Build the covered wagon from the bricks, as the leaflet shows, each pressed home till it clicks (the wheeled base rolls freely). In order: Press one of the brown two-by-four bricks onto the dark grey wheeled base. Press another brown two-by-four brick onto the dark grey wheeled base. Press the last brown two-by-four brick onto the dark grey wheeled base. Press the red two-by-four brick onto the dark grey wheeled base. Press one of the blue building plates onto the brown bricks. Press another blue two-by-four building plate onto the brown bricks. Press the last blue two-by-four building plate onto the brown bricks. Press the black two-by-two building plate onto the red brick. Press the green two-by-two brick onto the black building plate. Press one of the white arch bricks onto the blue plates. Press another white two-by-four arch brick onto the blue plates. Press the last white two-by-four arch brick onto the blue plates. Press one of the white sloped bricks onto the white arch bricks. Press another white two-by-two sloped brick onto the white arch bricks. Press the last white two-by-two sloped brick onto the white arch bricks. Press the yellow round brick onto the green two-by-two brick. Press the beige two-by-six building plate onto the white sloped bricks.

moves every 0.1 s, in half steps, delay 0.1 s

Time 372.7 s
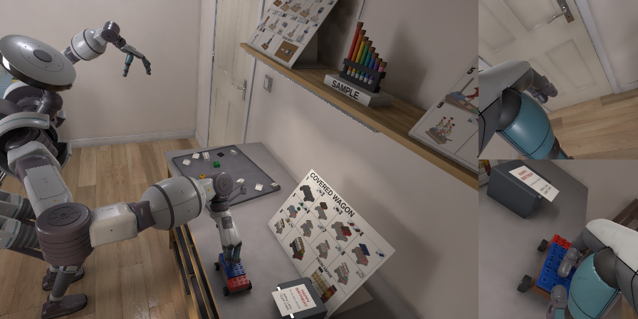C531 R520694414501600497534497406007t524539633i526576635m509555580e418633371 L366627675500600500423500437119t521514652i530370654m506370654e248631667

Rt500501500i500499500
Rt500499500i500501500
hold
Rt500498500i500502500
Rt500498500
Rt500497500i499503500
Rt500498500i499503500
Rt500499500
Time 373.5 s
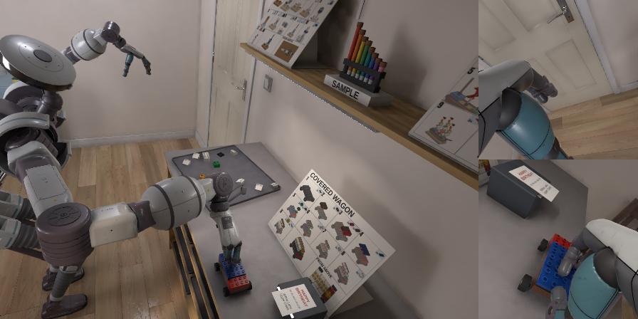C531 R520694414501600497534497406010t524537633i526579635m509555580e418633371 L366627675500600500423500437119t521514652i530370654m506370654e248631667

hold
hold
hold
R500496500
R500492500
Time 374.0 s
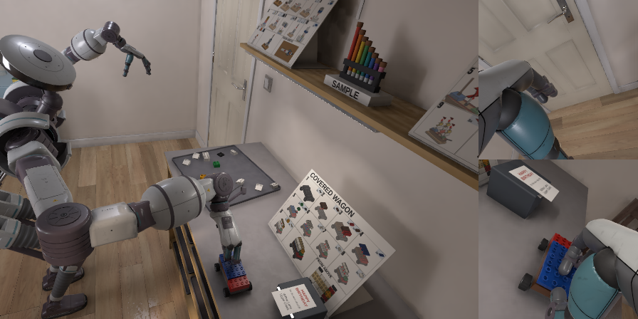C531 R520694414501600497534497406012t524536633i526581635m509555580e418633371 L366627675500600500423500437119t521514652i530370654m506370654e248631667

R500490500m500499503
R500492500t500501500i500498500m500499513
R499496498t500505500i501495500
R499498498497498499500
R499500498i501495500
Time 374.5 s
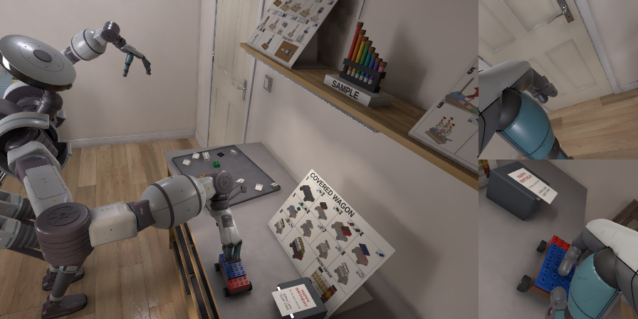C531 R519692413501600497534497406009t524537633i526579635m509554591e418633371 L366627675500600500423500437119t521514652i530370654m506370654e248631667

R499500498497500499500i500495500
Rt500501500i500495500
Rt500502500i500496500
Rt500503500
Rt500504500
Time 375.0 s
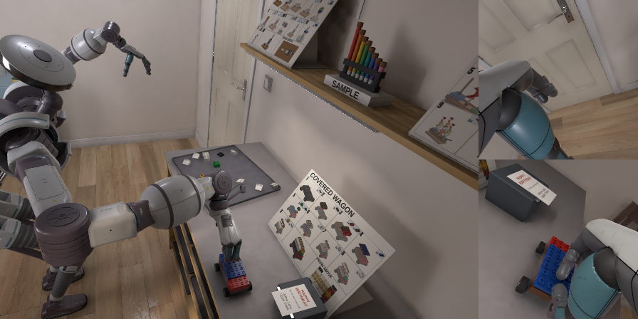C531 R519692413502600495535495406001t524541633i527571635m509554593e418633370 L366627675500600500423500437119t521514652i530370654m506370654e248631667

Rt500501500
Rt500501499i500498499m500500498
Rt500501500i500500501m499500500
R503506497i500499500
R504512494t500502500i500499499m500500498
R502514495i500501500m501500500
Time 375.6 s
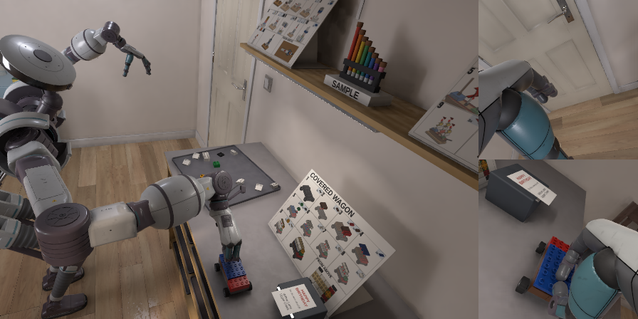C531 R520692413502600495535495406000t524545633i527570636m508554593e418633371 L366627675500600500423500437119t521514652i530370654m506370654e248631667

R501514497m500500501
R501520497t500501501
R501524497t500499501
R501528497t500500501i500499501m500500498
R501530497m500499496
